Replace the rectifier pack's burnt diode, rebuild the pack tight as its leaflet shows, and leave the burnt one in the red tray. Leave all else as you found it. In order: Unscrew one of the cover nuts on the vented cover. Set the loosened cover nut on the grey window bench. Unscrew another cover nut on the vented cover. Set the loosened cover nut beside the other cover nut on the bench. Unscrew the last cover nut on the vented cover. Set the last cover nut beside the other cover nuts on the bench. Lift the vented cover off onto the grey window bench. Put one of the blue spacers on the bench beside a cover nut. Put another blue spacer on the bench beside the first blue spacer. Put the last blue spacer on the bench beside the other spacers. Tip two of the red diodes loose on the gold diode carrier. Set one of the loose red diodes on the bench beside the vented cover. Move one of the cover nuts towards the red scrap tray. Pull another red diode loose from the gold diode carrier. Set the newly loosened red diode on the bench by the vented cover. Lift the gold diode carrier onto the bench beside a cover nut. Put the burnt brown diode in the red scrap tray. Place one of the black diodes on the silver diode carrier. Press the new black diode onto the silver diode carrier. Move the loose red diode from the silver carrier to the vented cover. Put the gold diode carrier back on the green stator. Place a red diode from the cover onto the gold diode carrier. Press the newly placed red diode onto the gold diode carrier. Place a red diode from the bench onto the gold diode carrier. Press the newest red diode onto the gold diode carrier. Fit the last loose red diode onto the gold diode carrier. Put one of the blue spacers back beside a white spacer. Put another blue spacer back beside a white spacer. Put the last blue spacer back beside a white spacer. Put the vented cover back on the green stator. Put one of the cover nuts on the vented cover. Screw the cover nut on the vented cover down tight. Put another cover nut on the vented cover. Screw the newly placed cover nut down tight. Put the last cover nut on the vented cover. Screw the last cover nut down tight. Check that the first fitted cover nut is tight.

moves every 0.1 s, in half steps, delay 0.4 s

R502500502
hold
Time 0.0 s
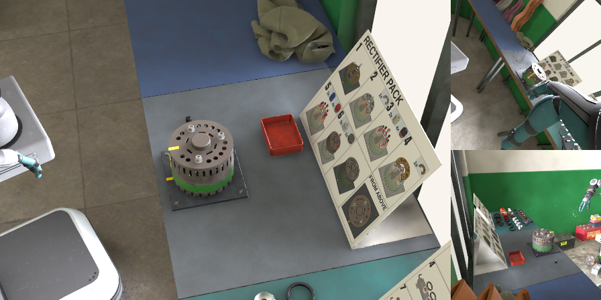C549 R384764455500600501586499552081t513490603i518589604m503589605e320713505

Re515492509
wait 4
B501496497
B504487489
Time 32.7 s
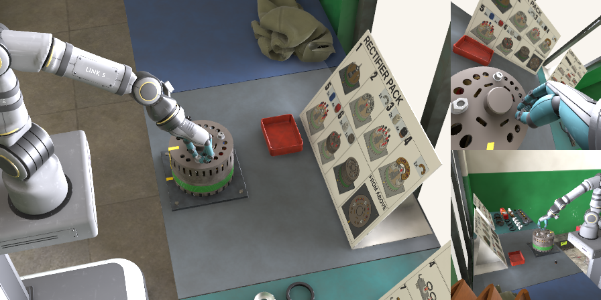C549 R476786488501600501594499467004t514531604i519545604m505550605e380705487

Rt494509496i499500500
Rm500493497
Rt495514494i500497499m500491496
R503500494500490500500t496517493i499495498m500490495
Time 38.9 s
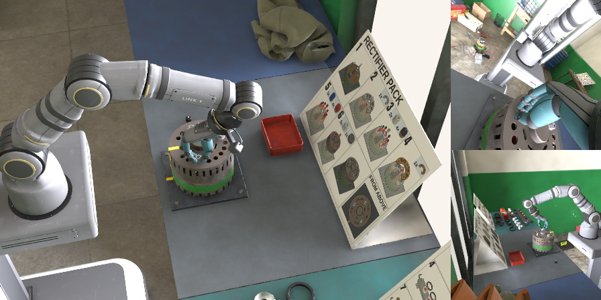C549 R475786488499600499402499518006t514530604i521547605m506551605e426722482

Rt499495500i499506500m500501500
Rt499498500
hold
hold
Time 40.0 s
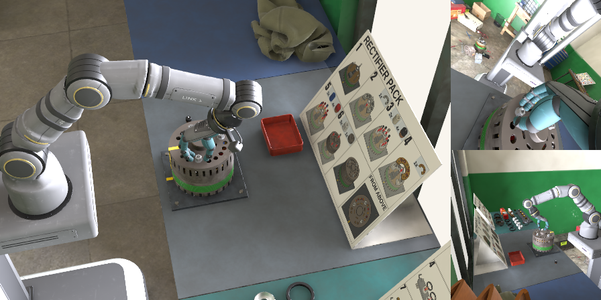C549 R475786488499600499402499518021t513522604i520556605m505556605e426722482

R500494498500592500500
R500498498500610500500
R500498498500616500500
R500498498502616500500
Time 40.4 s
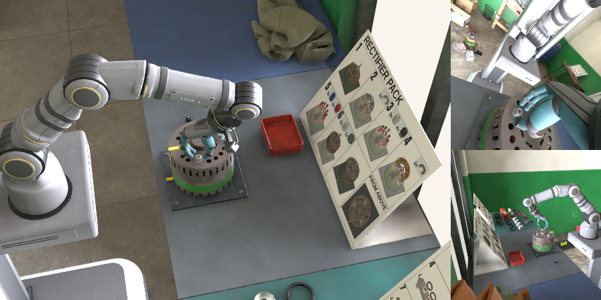C549 R475784489499600499405500532021t513522604i520556605m505556605e426721481

R502498498502616498500
R502500498500616498500
R500498498500616500500
R498498498500616500500
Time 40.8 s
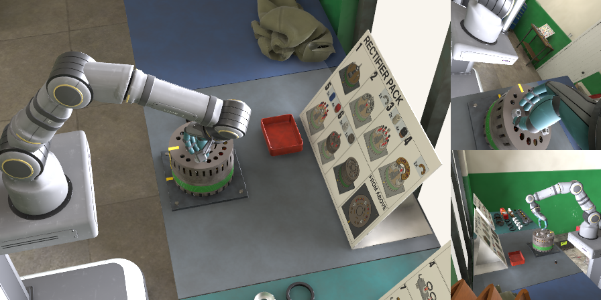C549 R475784489499600499444500583021t513523604i520556605m506556605e419716478

R498498498502616500500
R500500498500616500500
R500500498500614500500
R500500498500608498500
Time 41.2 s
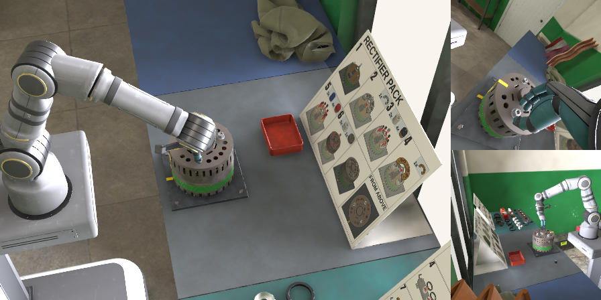C549 R476784488499600500515500599021t513523604i520556605m506556605e404708478

R500498500500602498500
R502496502500594498500e457500536
R504496502500590498500
R502500502498588500500e487506568
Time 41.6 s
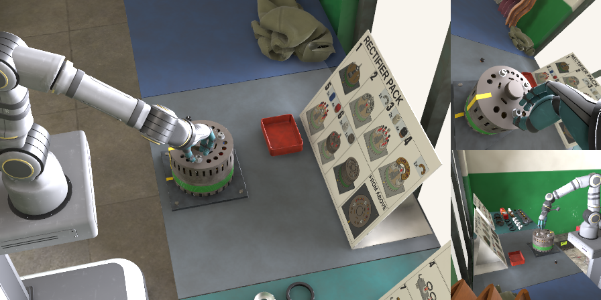C549 R476784488498600501578501562021t513523604i520556605m506556605e387705479

R502500502500594500500
R502500502500600500500
R502500502500608500500e529514565
R502500500498614498500
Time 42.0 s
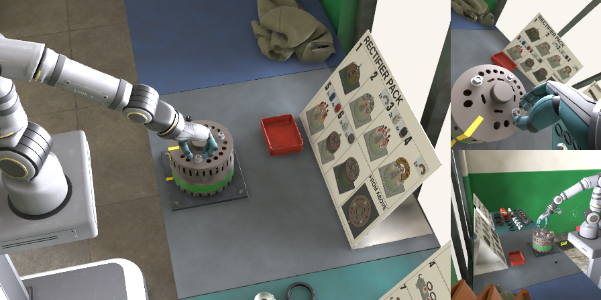C549 R476783487500600502600500498021t513523604i520556605m506556605e377705487

R502498500498616498500e556528579
R502498500500616498500
R500504502502616500500
R500506502502616502500
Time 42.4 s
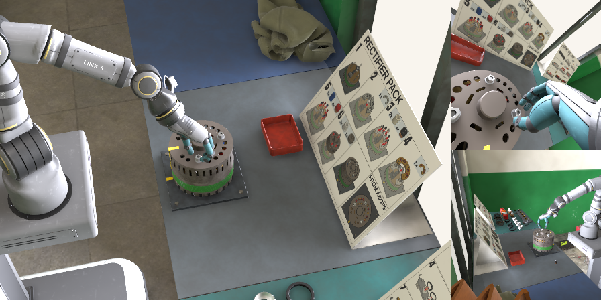C549 R476783487501600501579500438021t513523604i520556605m506556605e382707500

R500504502500616502500
R502502500500614502500e598566536
R502504500500596502500
R502506498502572500500
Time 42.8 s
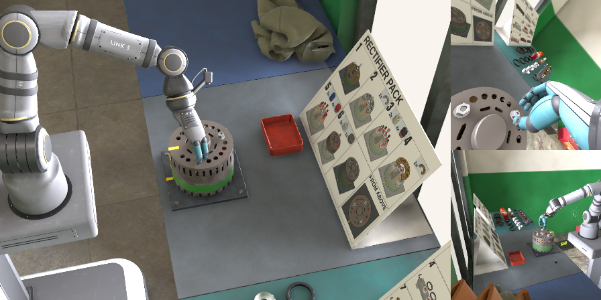C549 R475783487502600500516499401021t513523604i520556605m506556605e395717516

R500508498502546500500
R500510498502528500500
R500512498500514500500
R500510498500506500500
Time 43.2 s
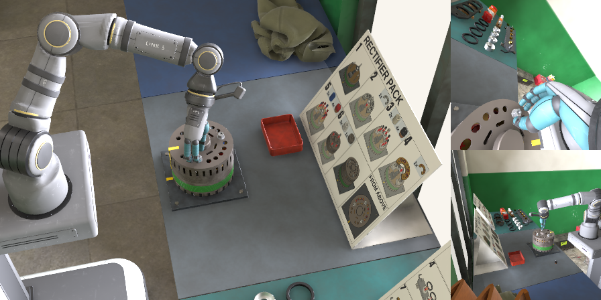C549 R475784487501600498455499411021t513523604i520556605m506556605e408726521

R500506498
hold
hold
Rt500502500
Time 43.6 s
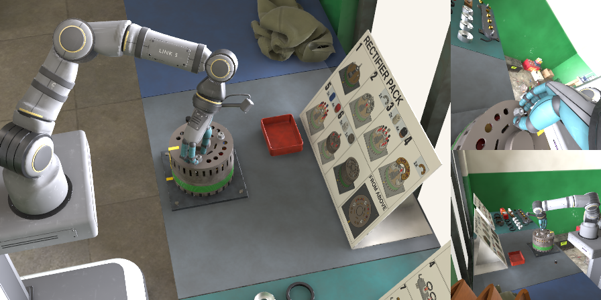C549 R475786487501600499436499423021t513523604i520556605m506556605e413730522

Rt500505500i500497500m500496500
Rt500505500
Rt500505500i500497500m500496500
Rt500505500i500496500m500496500
Rt500500499m500496500
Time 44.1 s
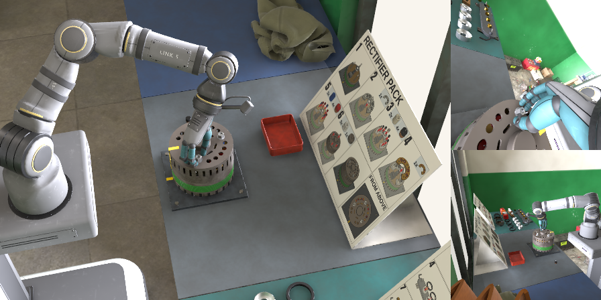C549 R475786487501600499435499424019t513524605i520556605m506555605e414730522

Rt500499499i500496500
Rt500503499i500501500m500499500
Rt501510498i500499500m500498499
Rt501512497i499498499m500498498
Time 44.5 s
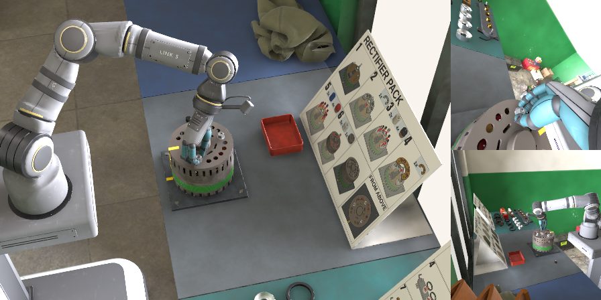C549 R475786487501600499435499424011t513528605i520552605m506550605e414730522

Rm500497498
Rt501511497i499497499m499495498
Rt501512496i500496498m499494497
Rt502514495i500495498m499493497
Rt502516494i499494498m500493496
Rt503518493i499493498m500492496
Rt503519493m500492496
hold
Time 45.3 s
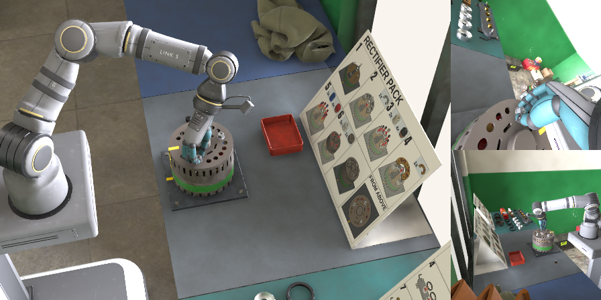C549 R475787488501600499435499424007t512530604i520550604m505549605e414730522

Ri498492497m499491496
R502498496500492500500t505517493
R502498496500478500500
R502498496500462500500
R502498496500446500500e455468496
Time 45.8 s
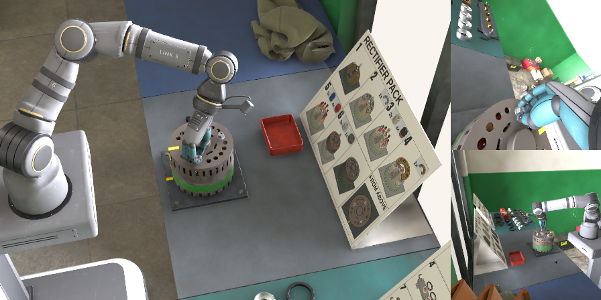C549 R475787488501600499435499424005t510532604i520550604m505548605e413730522

R502498496500436500500
R502498496500432500500m501495497
R502498496500432500500
R504498496500432500500
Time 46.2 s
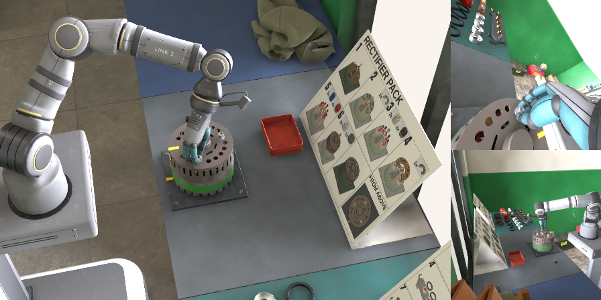C549 R475787488501600499448499414004t512532604i519550604m504546604e411728522

R506498495500430500500
R506498495500430500500e449456455
R506498495500432500500
R508498497502432500500
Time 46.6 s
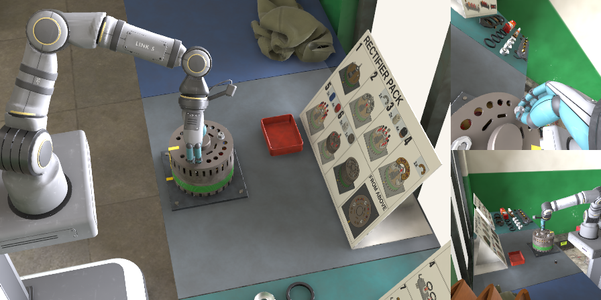C549 R474786487501600499494499400004t513532604i520550604m505545604e398720520

R508498497500432500500
R508498497500430500500
R506498499500430500500t503518493i499491497m500497498
R506498499502430500500
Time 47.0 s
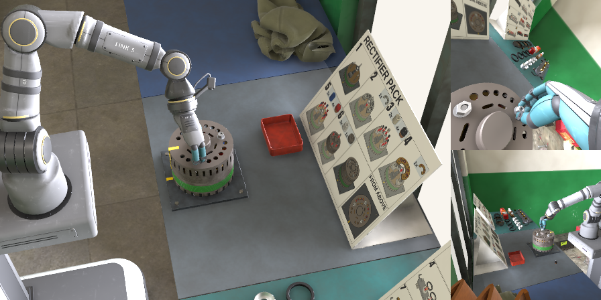C549 R475786487501600500531499405004t513531604i520550604m505545604e391714514

R506498499502432500500
R506498499500432500500t503516494i498492497m500497499
R506498501500432500500
R506498501500430498500t504514494i498493497m500498499
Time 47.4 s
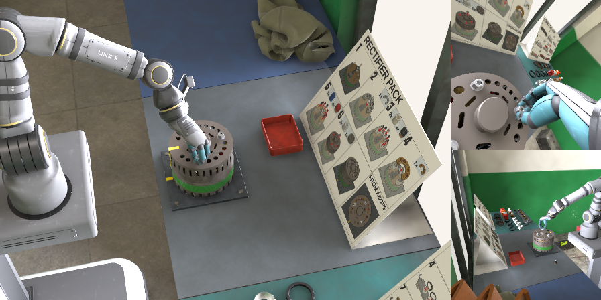C549 R475786487501600500569499428004t512531604i520550604m505545603e384708502

R506498501500430498500t503514495i499493498m500499499
R506498501500432500500t503513495
R506498503500432500500t503515494i499492497m500498499
R506498503500432500500
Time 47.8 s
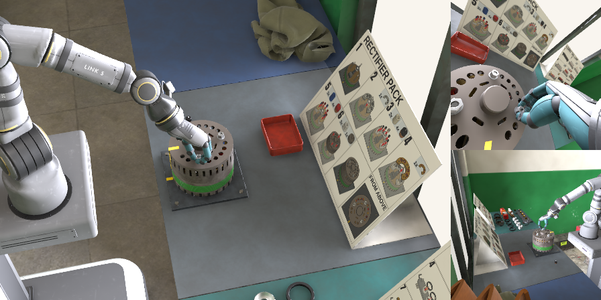C549 R476786487500600501593500463004t512531604i520550605m505545604e380706493

R504498504500430500500
R504498504500430500500
R504498504502430500500
R502498504502430500500
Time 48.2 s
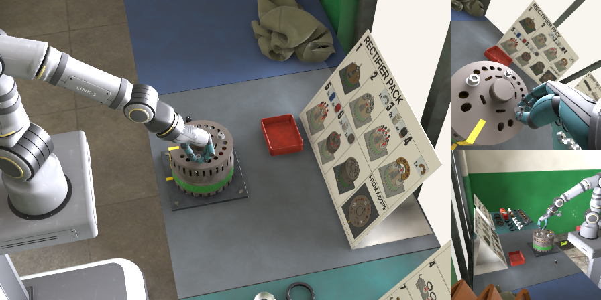C549 R476786487500600501599500511004t512531604i520549605m505546604e380704483

R502498504502432500500
R502498504500432500500
R502498504500432500500t504516494i498491497
R501498506502430500500
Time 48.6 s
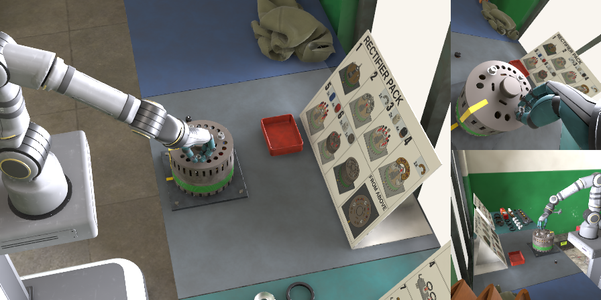C549 R476786487499600501588500548004t512531604i520550604m505546604e384704480

R500498504502430500500
R500498504502430500500
R500498504500430500500
R498498504500430500500t504514495i499492497m500499500
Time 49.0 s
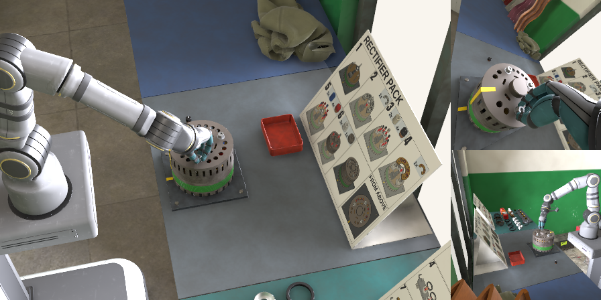C549 R477786488499600500560500580004t512531604i520550605m505546604e392705478

R498498504500432500500
R498498504500432500500
R498498502500432502500t503513495
R496498502500430502500t503512496i498493498m500500499
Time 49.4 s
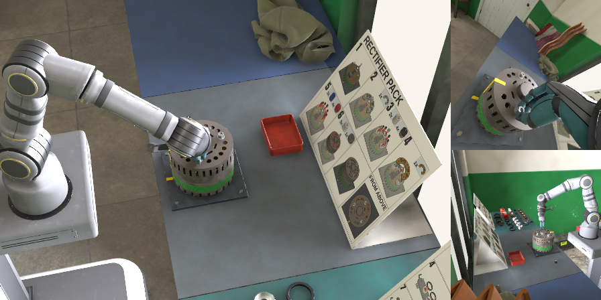C549 R477786488499600500520500598004t512531604i519550605m505546604e403708477

R496498502500430502500
R496498502500430500500i499493497
R498498502500432500500t503513495m500499500
R498498500500432500500t503515495i499492497m500498500
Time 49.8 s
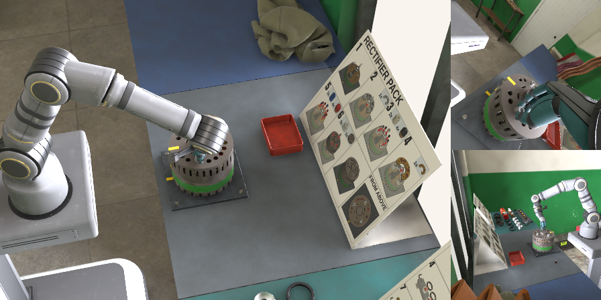C549 R476786489499600500472500596004t513531604i520550605m505546604e414713475

R498498500500432502500t503517493i498491496
R498498500500430502500t503518493i498490496m500497499
R496498500500430502500t503517493
R496498500500432500500
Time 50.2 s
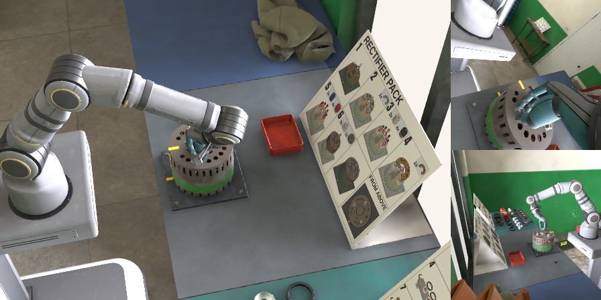C549 R476786489499600499438500578005t513531604i520550605m505547604e419716476

R498498498500440500500
R498498498500452500500
R498498498500470500500
hold
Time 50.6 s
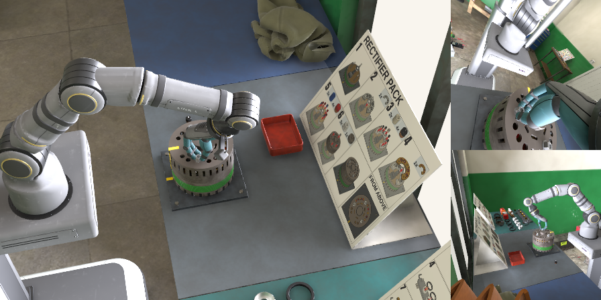C549 R475786489499600499410500544004t513531604i519550605m505546604e425720477

hold
hold
Rt501511496i499494498m500499499
Rt500503500i500498500m500499500
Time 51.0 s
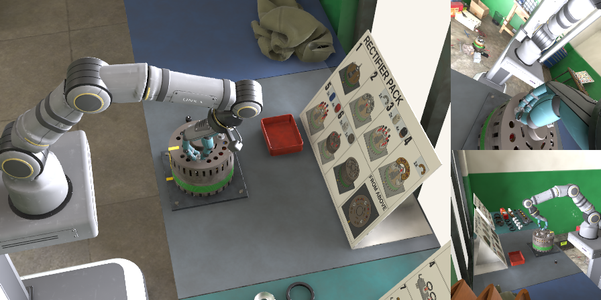C549 R475786489500600499402500519004t513531604i519550605m505546604e426722479

Rt500499500i500501500m500501500
Rt500499500i500501500m500502500
Rt500499500i500502500m500503500
R500498498t501498499i500503500m500503500
Rt501494499i500505500m500507500
Rt501493499m500506500
Rt500495500i501502500m500505501
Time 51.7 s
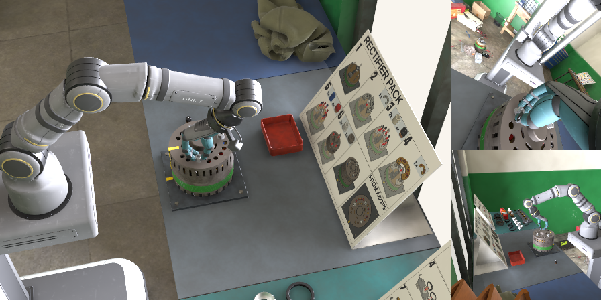C549 R475786488500600499402500518009t512529605i519552605m505548604e426722479

hold
Rt500500501
hold
Rm500501500
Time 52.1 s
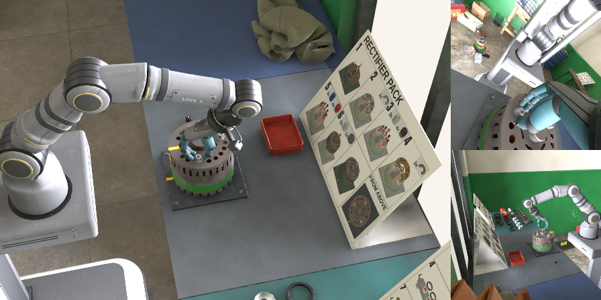C549 R475786488500600499402500518019t513523604i519556605m505554604e426722479

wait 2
R500494500500504500500
R500488500500512500500
R500484498500524500500
R500484498500540500500
R502488498500568500500
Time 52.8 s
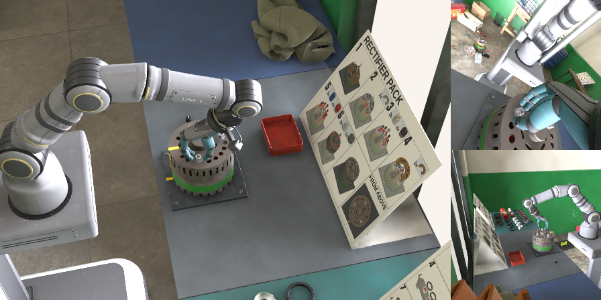C549 R475786488500600499402500518021t513522605i520556605m505556605e426722479

R502494498500594500500
R502498498500610500500
R500500498502614500500
R500498498502616500500
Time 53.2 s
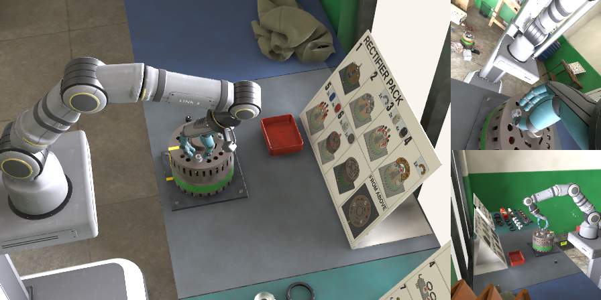C549 R475783488500600499407500536021t513522605i520556605m505556605e425721478

R500498498502616500500
R500498498502616500500
R500500498500616500500
R500500498500616500500
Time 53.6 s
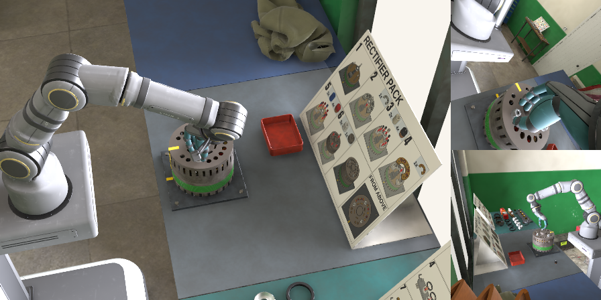C549 R476783489499600499451500587021t513522605i520556605m505556605e418715475

R500498500500616500500
R500498500500616498500
R500498498500614498500
R500498498500612498500
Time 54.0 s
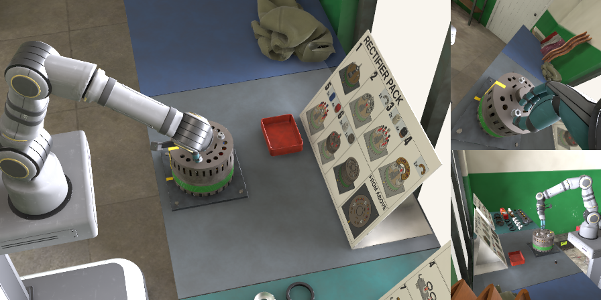C549 R476783488498600500524500597021t513522605i520556605m505556605e404708476

R500498500500608500500e439500532
R502498502500602498500
R502500502498594498500e474506561
R502498502500592498500
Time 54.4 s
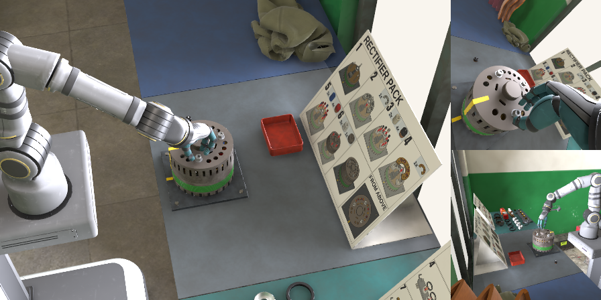C549 R476783487499600501588500548021t513522605i520556605m505556605e383704480

R502500500500598500500
R502500500500606500500e514522595
R502500502500614500500
R502500502500616500500
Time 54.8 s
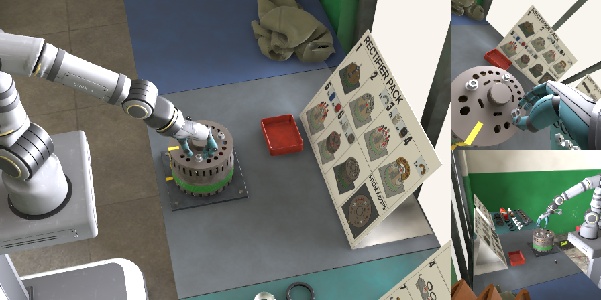C549 R476783487501600501600500495021t513522605i520556605m505556605e377705487

R502502502500618500500e559554605
R502502500500616500500
R500504502500616500500
R500502500500616500500
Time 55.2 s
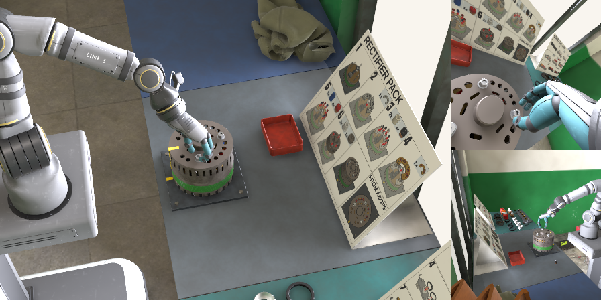C549 R476782487501600501574500433021t513522605i520556605m505556605e379708503

R502502500500616502500
R502502500502610502500e600556510
R502504500502586502500e577534490
R500506498500560500500
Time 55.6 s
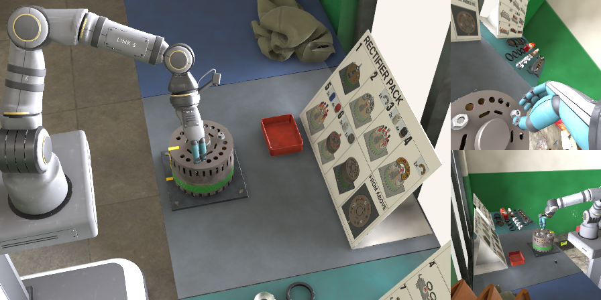C549 R475783487502600499499499400021t513522605i520556605m505556605e396722523

R500508498500538500500
R500510498500524500500
R500510498
R502508498
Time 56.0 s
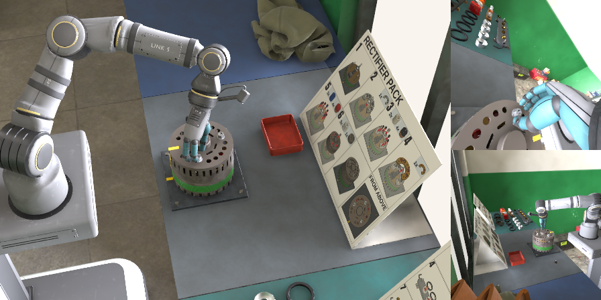C549 R475783488501600499447499415021t513522605i520556605m505556605e409730525

hold
hold
hold
Rt500504499i500498500m500497500
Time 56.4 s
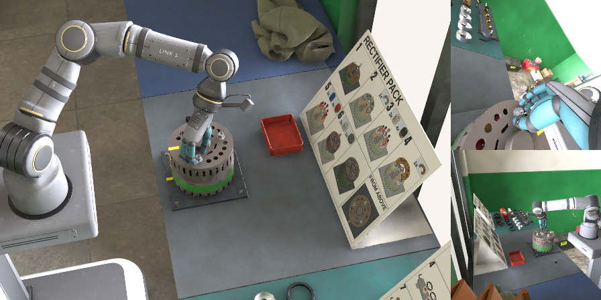C549 R475786488500600498435499424021t513522605i520556605m505556605e414733524

Rt500506499i500496500m500496500
Rt500505500m500495500
Rt500503500i500496500m500495500
Rt500503500i500496500m500496500
Ri500496500m500497500
Rt500504499i500499500m500499499
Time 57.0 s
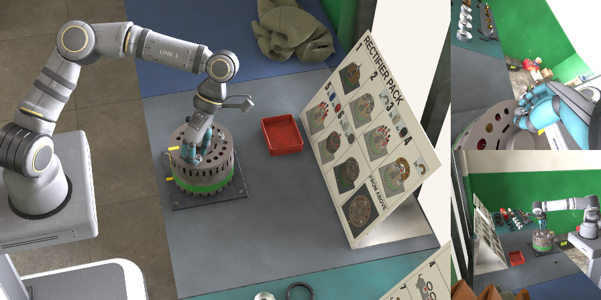C549 R475786488501600498436499423015t513526604i520554605m505554605e414733524

Rt501511496i499496498m500496497
Rt502518493i498493497m500492496
R500500498i498492497
Rt502514495m500494498
Rt501511496i499494498m499496498
hold
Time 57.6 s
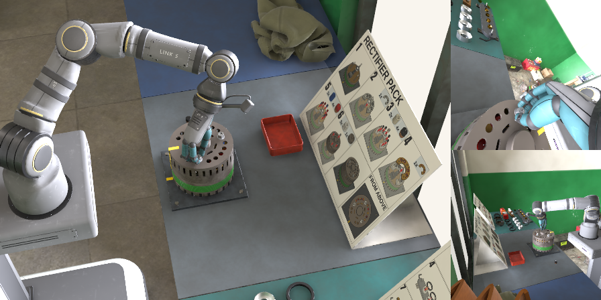C549 R475786488501600498436499423007t513530604i520551605m505548604e414733524

Rm499496499
Rm500497499
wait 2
R500498498500488500500
R500498498500474500500
R500498498500456500500
R500500498500442500500e452468501
R500500498500434500500
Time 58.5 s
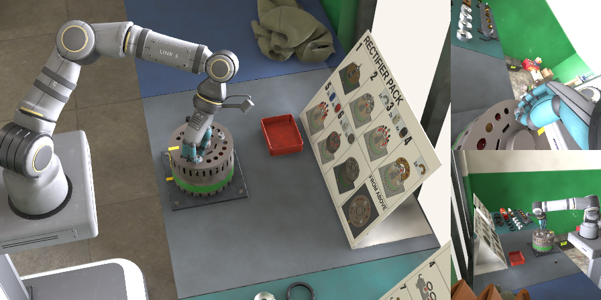C549 R475786488501600498436499423006t513530604i520550605m505547604e414733524

R500500498500432500500
R500498498500434500500
R500498498500434500500
R502498498500432500500
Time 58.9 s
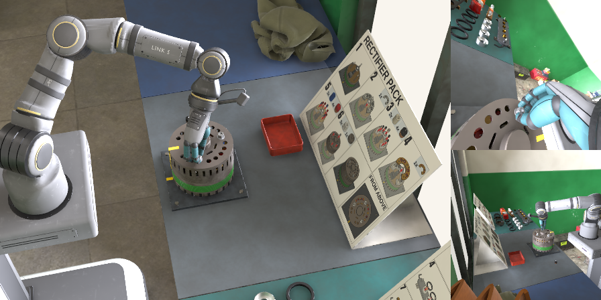C549 R475786487501600499456499410006t513531604i520551605m505547604e408729525

R502498498500432500500
R502498498500432500500
R502500498500434500500t501513495i499493497m500496498e456458446
R502500498500434500500t501515494i499492497m500495498
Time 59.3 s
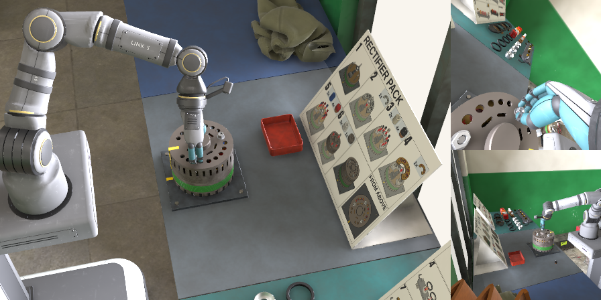C549 R475786487501600499498499400006t513531604i520551605m505547604e397722523

R502500498500432500500t502517493i499491497
R504498498500432500500
R504498498500432500500m500494497
R504498498500434500500t502517493i498491497
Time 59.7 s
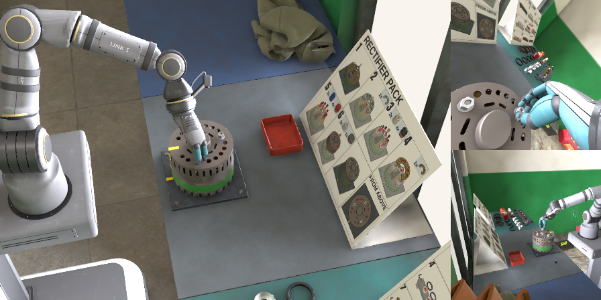C549 R475786487501600500545499411006t513531604i520550605m505547604e386713513

R504498500500434500500
R504498500500434500500
R504498500500432500500
R504498500500432500500
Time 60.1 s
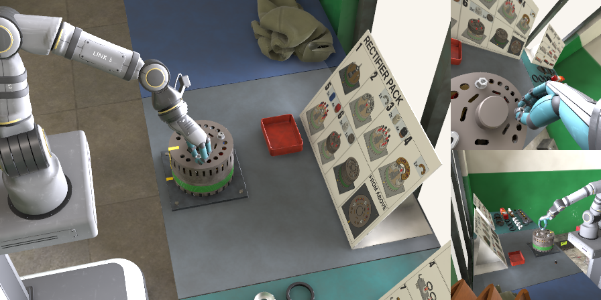C549 R476786487501600500579499439005t513531604i520550605m505547604e380708501

R504498500502432500500
R504498500502434502500
R504498500500432500500
R504498502500432500500
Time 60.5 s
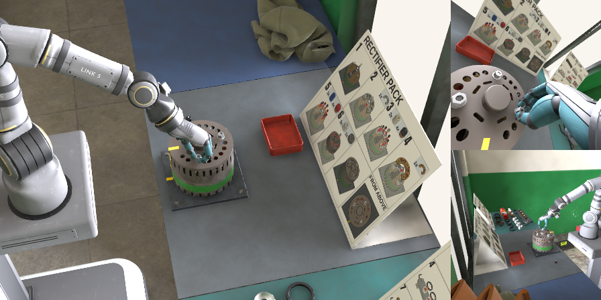C549 R476786487501600500596499472005t513531604i520550605m505547604e378706492

R504498502500432500500
R504498502500432500500
R502498502500430500500
R502498502500430500500
